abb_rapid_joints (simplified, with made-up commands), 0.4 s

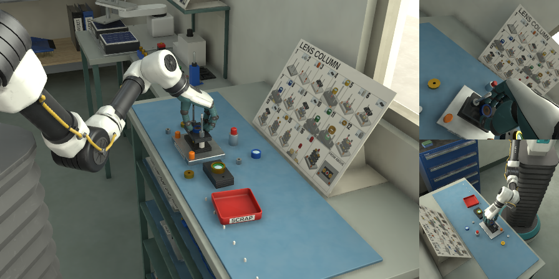R joints 28 1 77 -26 -81 48, 564 -319 957, 0 0 -100, 64 -77 0, 25, tips 15 26 124, 21 66 126, 4 67 125, -12 68 122, -28 70 109. Torso joints 459. Base. Camera -526 -709 1593, 82 27 -51, 31 -95 1
MoveAbsJ [28.2,1.4,77.4,-26.5,-80.8,48.0], v10, fine, tool0;
g_MoveTo 25.4;
Set_thumb [15.0,26.1,124.4];
Set_index [20.9,66.0,125.6];
Set_middle [3.9,67.1,125.5];
Set_ring [-12.3,67.7,121.7];
Set_little [-28.0,69.6,109.4];
Set_torso [459.1];
Set_base [0.0,0.0,0.0];

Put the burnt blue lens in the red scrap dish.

MoveAbsJ [28.2,1.3,76.9,-26.5,-80.2,48.3], v10, fine, tool0;
g_MoveTo 7.8;
Set_thumb [15.0,30.5,123.7];
Set_index [21.0,61.1,125.1];
Set_middle [3.8,63.6,124.9];
Set_ring [-12.3,58.6,121.7];
Set_little [-27.1,60.4,109.5];
Set_base [0.0,-0.1,0.0];
